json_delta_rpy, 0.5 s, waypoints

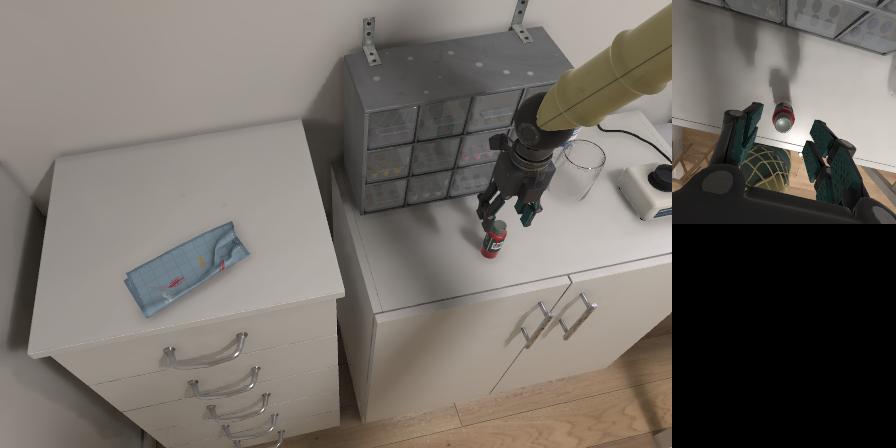R 532 -572 127, 0 1 -100, -74 -67 -1, 63. Camera 478 69 892, 33 -48 -81, -84 -54 -1

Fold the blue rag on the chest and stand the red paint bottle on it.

{"arm": {"position": {"x": -0.7, "y": -0.9, "z": -78.9}, "rotation": {"roll": -0.3, "pitch": -0.4, "yaw": 0.0}, "grip": 0.53}}
